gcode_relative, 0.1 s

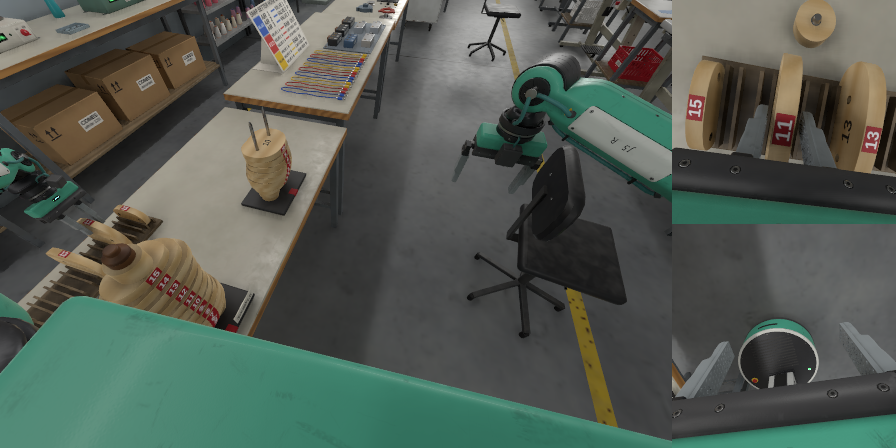R 611 -209 1054, 0 0 -100, -9 -100 0, 110. L 411 795 857, -3 -38 -92, -100 7 1, 33. Base. Camera 127 18 1456, 59 13 -80, 22 -98 0

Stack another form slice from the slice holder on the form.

T2 G91 G1 X0.2 Y0.0 Z0.3 A0.0 B0.0 C-0.2 S0.0
